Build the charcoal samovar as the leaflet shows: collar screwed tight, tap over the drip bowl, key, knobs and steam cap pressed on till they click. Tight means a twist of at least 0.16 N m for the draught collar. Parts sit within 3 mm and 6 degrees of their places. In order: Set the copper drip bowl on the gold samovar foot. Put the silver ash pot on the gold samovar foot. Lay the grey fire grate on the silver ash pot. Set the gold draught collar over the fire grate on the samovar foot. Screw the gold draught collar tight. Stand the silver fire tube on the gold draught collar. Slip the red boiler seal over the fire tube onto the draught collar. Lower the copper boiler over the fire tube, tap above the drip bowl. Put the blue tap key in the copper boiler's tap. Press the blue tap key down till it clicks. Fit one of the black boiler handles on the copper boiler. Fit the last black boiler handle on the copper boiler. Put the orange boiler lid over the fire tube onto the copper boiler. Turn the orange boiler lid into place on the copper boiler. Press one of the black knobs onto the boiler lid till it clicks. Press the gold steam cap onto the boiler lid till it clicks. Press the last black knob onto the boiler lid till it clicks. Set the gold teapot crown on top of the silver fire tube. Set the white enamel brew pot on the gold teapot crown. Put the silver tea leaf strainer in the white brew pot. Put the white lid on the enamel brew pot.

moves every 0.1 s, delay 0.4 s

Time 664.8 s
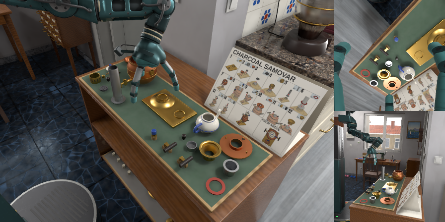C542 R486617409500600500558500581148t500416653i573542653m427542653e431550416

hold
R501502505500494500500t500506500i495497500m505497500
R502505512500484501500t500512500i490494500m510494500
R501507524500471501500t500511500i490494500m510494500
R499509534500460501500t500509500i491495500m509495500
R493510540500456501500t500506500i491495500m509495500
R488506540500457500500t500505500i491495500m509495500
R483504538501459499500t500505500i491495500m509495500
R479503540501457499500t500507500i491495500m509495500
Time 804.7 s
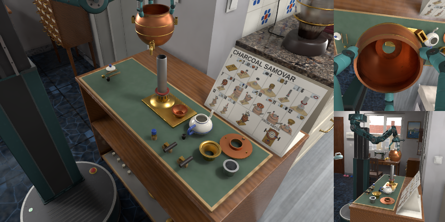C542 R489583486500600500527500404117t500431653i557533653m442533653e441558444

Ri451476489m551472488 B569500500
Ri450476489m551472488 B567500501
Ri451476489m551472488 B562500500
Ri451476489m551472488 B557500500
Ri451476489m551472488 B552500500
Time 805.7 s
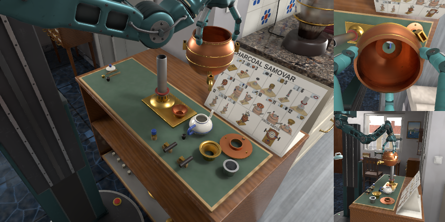C542 R538584431499600501527501404117t500431653i557533653m442533653e488558392

Ri450476489m551472488 B503500503
Ri450476489m551472488 B500500515
Ri450476489m551472488 B499500532
R494497507i450476489m551472488 B499500548
R494497506i450476489m551472488 B499500559
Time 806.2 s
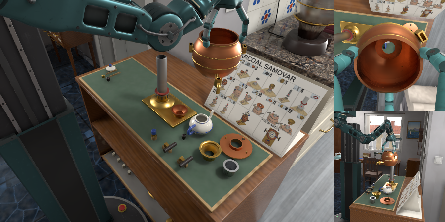C542 R541583428500600500528500404117t500431653i557533653m442533653e496558384

Ri450476489m551472488 B500501566
R501497497i450476489m551472488 B500501571
R502497496501499500500i450476489m551472488 B500501573
Ri450476489m551472488 B499500569
Ri450476489m551472488 B499500563
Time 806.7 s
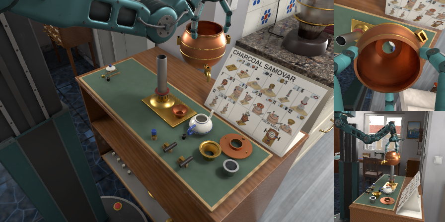C542 R529583448500600499542499409117t500431653i557533653m442533653e492558394

Ri450477489m551472488 B499500556
Ri450477489m551472488 B500500545
Ri450477489m551472488 B500500530
R503497496500501500500i450477489m551472488 B500500514
R504498496i450477489m551472488
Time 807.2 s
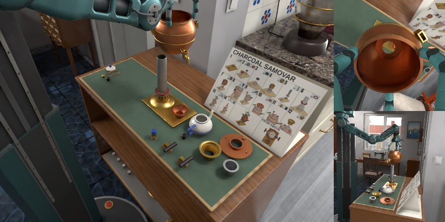C542 R504583473500600500565500424117t500431653i557533653m442533653e481558413

Ri450477489m551472488
Ri450477489m551472488
Ri450477489m551472488
Ri450477489m551472488
Ri450477489m551472488
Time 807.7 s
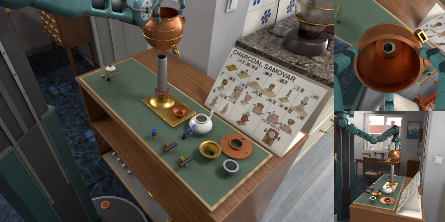C542 R496583479500600500570500428117t500431653i557533653m442533653e476558419

R500497498i450477489m551472488
Ri450477489m551472488
Ri450477489m552472488
Ri450477489m552472488
R499502501500502500500i450477489m552472488
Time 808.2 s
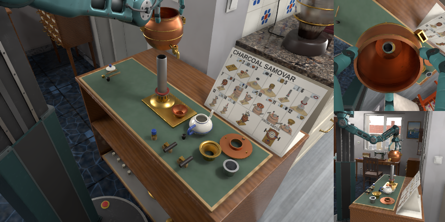C542 R496583479500600500570500428117t500431653i557533653m442533653e476558419

R499507502500505500500i450477489m552472488
R497512497i450477489m552472487
R495514492i450477489m552472487
R495511489500498500500i450477489m552472487
R496504489500496500500i450477489m552472487
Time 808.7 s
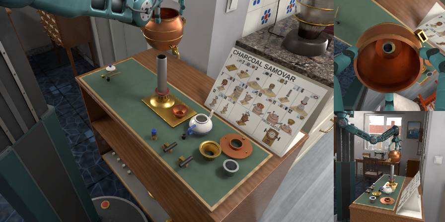C542 R496585480500600500568500427117t500431653i557533653m442533653e476559419

R497499493500496500500i450477489m552472487
Ri450477489m552472487
Ri450477489m552472487
Ri450477489m552472487
R500498499i450477489m552472487
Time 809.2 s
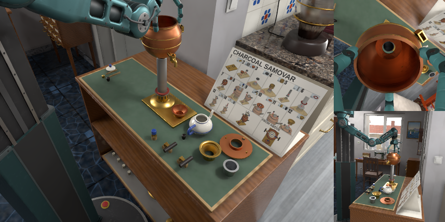C542 R494591476500600500569500428117t500431653i557533653m442533653e474565416

R500503499i450477489m552472487
R500509499i450477489m552472487
R499511499i450477489m552471487
R499510500i450477489m552471487
R499506500i450477489m552471487
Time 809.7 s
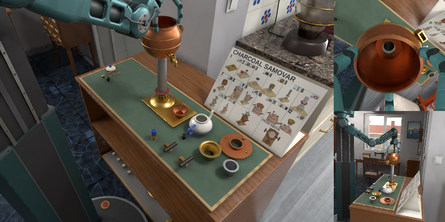C542 R494591476500600500570500428117t500431653i557533653m442533653e474566416

Ri450477489m552471487
R500498499i450477489m552471487
Ri450478489m552471487
Ri450478489m552471487
Ri450478489m552471487
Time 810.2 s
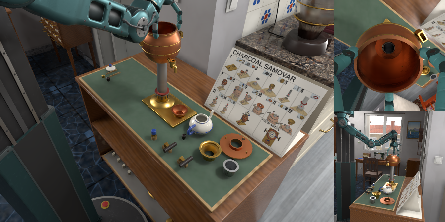C542 R494597476500600500570500428117t500431653i557533653m443533653e473568414

R499501499i450478489m552471487
R499509499500499500500i450478489m552471487
R500518499500497500500i450478489m552471487
R500524499500493500500i450478489m552471487
R500528499500491500500i450478489m552471487
R500529500500489500500i450478489m552471487
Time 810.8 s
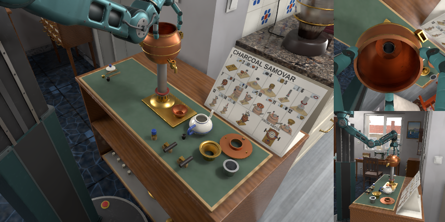C542 R494598476500600500570500428117t500431653i557533653m443533653e473568414

R500529499500489499500i450478489m552471487
R499529499500490499500t499538497i450478489m552471487
R499530499500492500500i450478489m552471487
R500530499500495500500i450478489m552471487
R500529499i450478489m552471487
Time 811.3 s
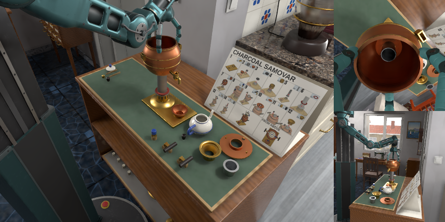C542 R494613476500600499580499440117t500431653i557533653m443533653e472571412

R500527499i450478489m552471487
R500522499i450478489m552471487
R500515500i450478489m552471487
R500509500i450478489m552471487
R499506499i450478489m553471487
